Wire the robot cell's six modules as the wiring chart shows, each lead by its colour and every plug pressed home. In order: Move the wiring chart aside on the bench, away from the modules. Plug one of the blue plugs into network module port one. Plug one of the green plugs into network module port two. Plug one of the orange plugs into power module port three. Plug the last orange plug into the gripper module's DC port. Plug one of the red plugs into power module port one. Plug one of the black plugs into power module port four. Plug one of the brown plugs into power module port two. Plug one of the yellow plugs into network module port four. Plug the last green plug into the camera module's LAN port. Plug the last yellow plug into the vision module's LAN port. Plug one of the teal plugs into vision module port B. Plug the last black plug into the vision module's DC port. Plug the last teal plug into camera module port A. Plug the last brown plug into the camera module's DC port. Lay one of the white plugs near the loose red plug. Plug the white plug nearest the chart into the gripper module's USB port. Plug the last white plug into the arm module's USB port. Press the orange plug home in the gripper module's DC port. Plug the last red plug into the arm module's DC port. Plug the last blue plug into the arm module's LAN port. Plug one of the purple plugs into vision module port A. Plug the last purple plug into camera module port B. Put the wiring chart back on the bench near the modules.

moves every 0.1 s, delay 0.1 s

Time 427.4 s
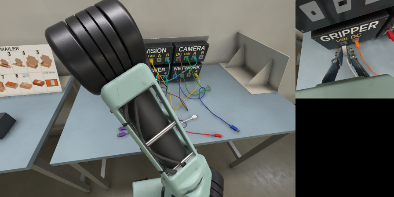C545 R451618407489574567599501516016e487519293 E492545

R499500509
hold
R499501506
hold
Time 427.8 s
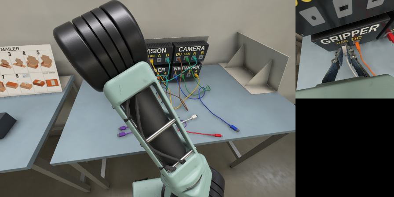C545 R451618409489574566599500515016e487519296 E492545

hold
hold
hold
hold
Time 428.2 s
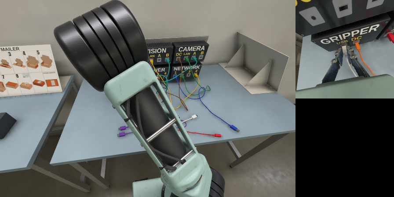C545 R451618409489574566599501516016e487519296 E492545

hold
hold
hold
hold
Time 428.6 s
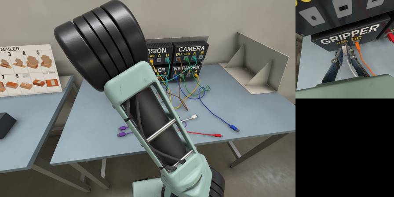C545 R451618409489574566599501516016e487519296 E492545

hold
hold
hold
R498501511
R497501515501500501500
